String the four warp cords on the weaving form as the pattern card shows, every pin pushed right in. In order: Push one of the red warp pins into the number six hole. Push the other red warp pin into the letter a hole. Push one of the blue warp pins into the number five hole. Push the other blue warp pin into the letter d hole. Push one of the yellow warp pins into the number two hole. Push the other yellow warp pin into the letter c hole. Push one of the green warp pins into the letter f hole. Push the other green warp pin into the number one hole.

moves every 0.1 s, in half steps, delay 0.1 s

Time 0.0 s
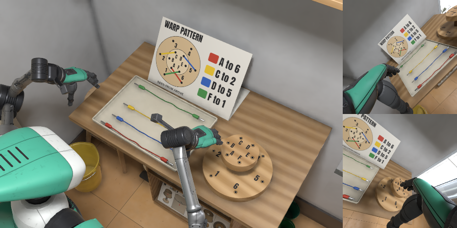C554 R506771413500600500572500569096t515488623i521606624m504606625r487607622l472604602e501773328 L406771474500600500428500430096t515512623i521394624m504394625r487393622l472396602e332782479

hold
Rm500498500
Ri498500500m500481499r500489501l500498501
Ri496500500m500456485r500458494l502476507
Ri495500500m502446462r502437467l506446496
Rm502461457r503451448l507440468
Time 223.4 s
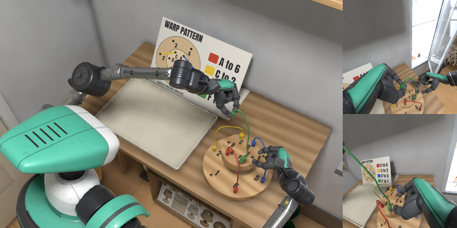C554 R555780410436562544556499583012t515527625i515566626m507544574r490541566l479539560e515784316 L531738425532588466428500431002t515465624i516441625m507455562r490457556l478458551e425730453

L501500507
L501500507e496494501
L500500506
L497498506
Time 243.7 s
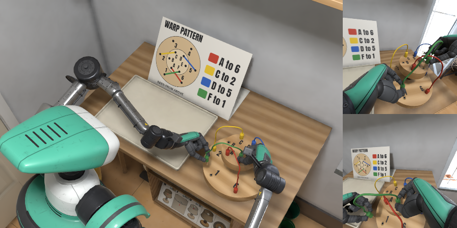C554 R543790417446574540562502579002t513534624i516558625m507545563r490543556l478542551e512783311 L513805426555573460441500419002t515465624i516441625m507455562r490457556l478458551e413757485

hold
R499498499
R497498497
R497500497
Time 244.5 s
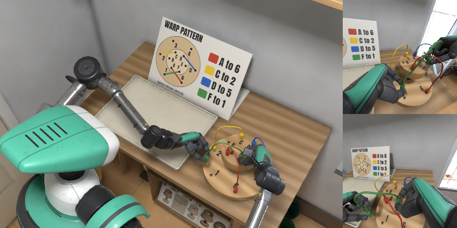C554 R543791417446574540562502579002t513534624i516558625m507545563r490543556l478542551e512782310 L513805426555573460441500419002t515465624i516441625m507455562r490457556l478458551e413757485

R500506500
R500502500
hold
hold
hold
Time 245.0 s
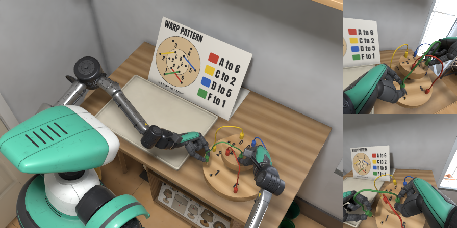C554 R543792417446574540562502579002t514535624i516558625m507545563r490543556l478542551e512783310 L513805426555573460441500419002t515465624i516441625m507455562r490457556l478458551e413757485

hold
hold
R497498500
hold
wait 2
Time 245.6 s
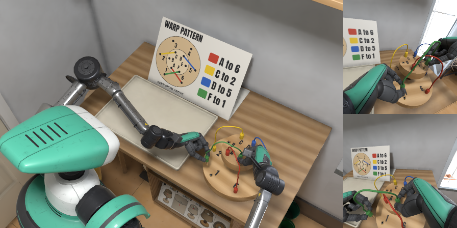C554 R543792417446574540562502579002t514535624i516558625m507545563r490543556l478542551e512783310 L513805426555573460441500419002t515465624i516441625m507455562r490457556l478458551e413757485

R500502500t506526489i505475489
Rt506527488i505474488
R499506499t506528488
R499506499i505473488
R497506500
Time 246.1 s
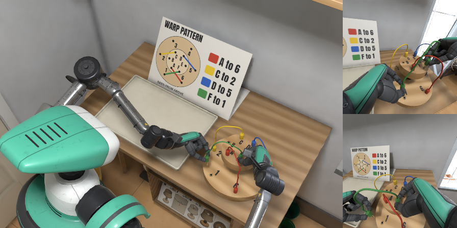C554 R543792417446574540562502579002t515535624i516558625m507545563r490543556l478542551e512783310 L513805426555573460441500419002t515465624i516441625m507455562r490457556l478458551e413757485

R497506500
R497508497
R497510497
R497510497
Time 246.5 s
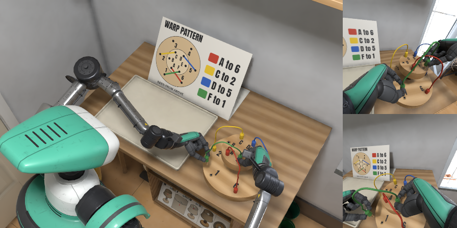C554 R543793417446574540562502579001t515535624i516559626m507545563r490543556l478542551e512782309 L513805426555573460441500419002t515465624i516441625m507455562r490457556l478458551e413757485

R499510499
hold
hold
hold
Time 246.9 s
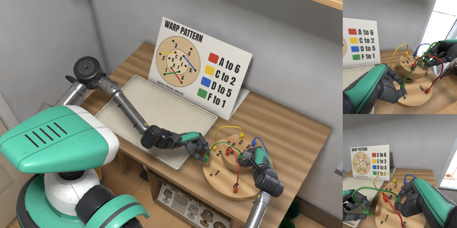C554 R543794417446574541562502579001t515536624i517559626m507545563r490543556l478542551e511782309 L513805426555573460441500419002t515465624i516441625m507455562r490457556l478458551e413757485

R497506497
Rt506528487i505470485
Rt506529486i506469484
R499508499
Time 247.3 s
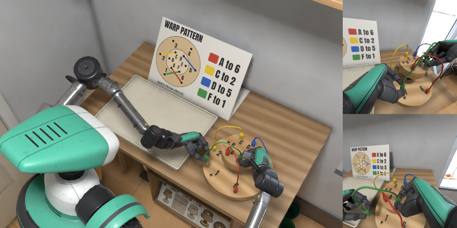C554 R543794417446574541562502579001t516536624i516559626m507545563r490543556l478542551e511782309 L513805426555573460441500419002t515465624i516441625m507455562r490457556l478458551e413757485

R499510499i506469484
R499510499
R499510499
R499512499
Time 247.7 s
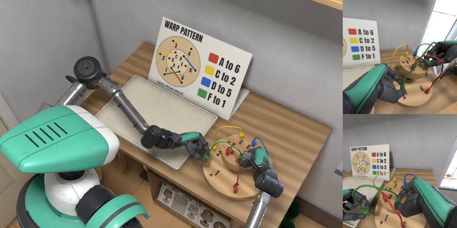C554 R543795417446574541562502579001t516536624i516559626m507545563r490543556l478542551e511783309 L513805426555573460441500419002t515465624i516441625m507455562r490457556l478458551e413757485

R499514499
R499514499
R499514499 Lt501489496i501509497
R499514499
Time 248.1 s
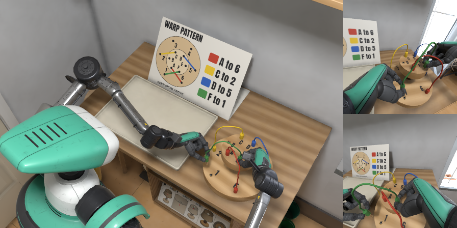C554 R543796417446574541562501579001t517535624i516558626m507545563r490543556l478542551e511783309 L513805426555573460441500419002t515465624i516441625m507455562r490457556l478458551e413757485

R499514499
hold
hold
hold
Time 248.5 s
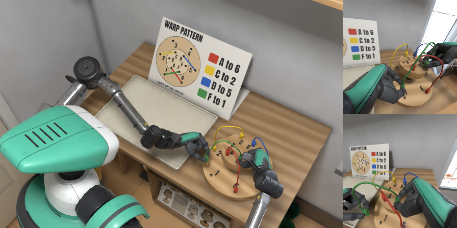C554 R543797417446574541562502579001t517535624i516558625m507545563r490543556l478542551e511783309 L513805426555573460441500419002t515465624i516441625m507455562r490457556l478458551e413757485

R497510497
R497512497t503530486
R497514497
R497514497
R500514497
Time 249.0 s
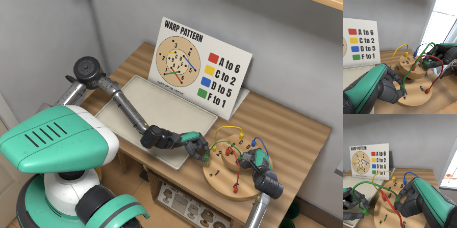C554 R543797417446574541562501579001t517535624i516558626m507545563r490543556l478542551e511783308 L513805426555573460441500419002t515465624i516441625m507455562r490457556l478458551e413757485

R500516497
R499516499
R499516499
R499516499
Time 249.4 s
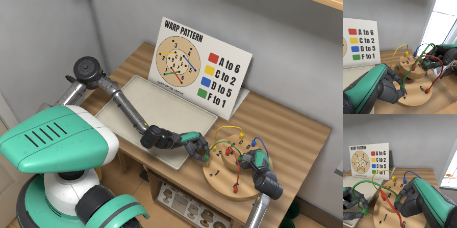C554 R543798417446574541562501579001t517535624i516558625m507545563r490543556l478542551e511783309 L513805426555573460441500419002t515465624i516441625m507455562r490457556l478458551e413757485

R497516497
hold
R499516499
hold
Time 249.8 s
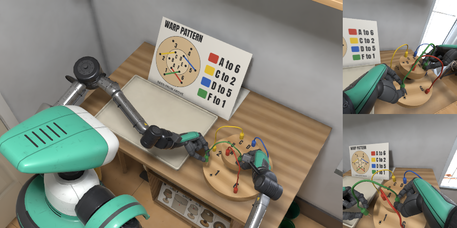C554 R543798417446574541562501579001t517535624i516558625m507545563r490543556l478542551e511783308 L513805426555573460441500419002t515465624i516441625m507455562r490457556l478458551e413757485

hold
hold
R499518499
hold
R497520497t501530486i506469484
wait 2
R499516499
R499510499
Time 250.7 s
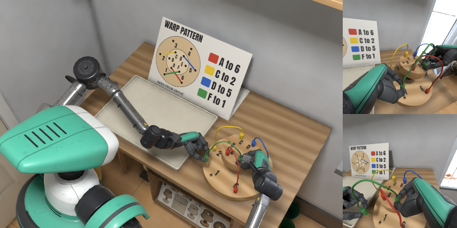C554 R543799417447574541562501578001t517535624i516558625m507545563r490543556l478542551e511783308 L513805426555573460441500419002t515465624i516441625m507455562r490457556l478458551e413757485

R499508499
R499504499
R499500499
R499496499
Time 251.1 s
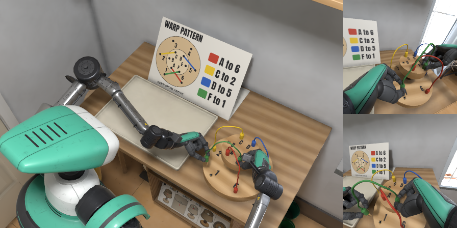C554 R543798417446574541562502579001t517535624i516558625m507545563r490543556l478542551e511783309 L513805426555573460441500419002t515465624i516441625m507455562r490457556l478458551e413757485

hold
Rt504530486
hold
hold
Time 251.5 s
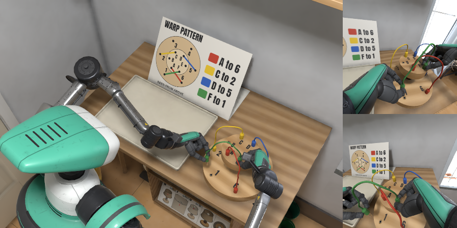C554 R543798417446574540562502579001t516535624i516558626m507545563r490543556l478542551e511783309 L513805426555573460441500419002t515465624i516441625m507455562r490457556l478458551e413757485

Rt502516495i503483494
Rt499500500i500499500
Rt500499500i500501500
Rt500499499i500501499
Rt500498499i500501499
Rt500498500i499501500
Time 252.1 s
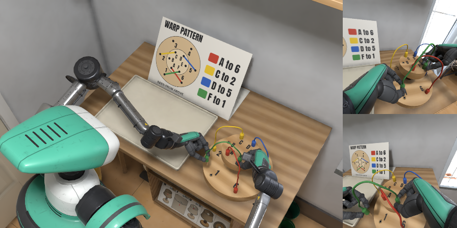C554 R543798417446574540562502579005t516533624i516561626m507545563r490543556l478542551e511783309 L513805426555573460441500419002t515465624i516441625m507455562r490457556l478458551e413757485

Rt500493501i499506500m500499504r500499502l500499503
Ri499506500r500498506
Rm499499508r500499505l501498506 Lt501490497i502510497
Ri500501500m499500505l500499503
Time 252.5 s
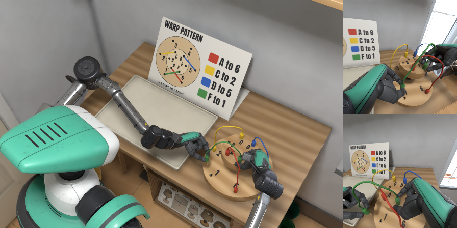C554 R543798417446574540562502579014t515527624i515567626m507544566r490541560l478541554e511783309 L513805426555573460441500419002t515465624i516441625m507455562r490457556l478458551e413757485

Rm500501504r500500502l500500503
Rm500500502r500500502l500500502
Rm500500503
Rr500500502
Rm500500502l501500501
hold
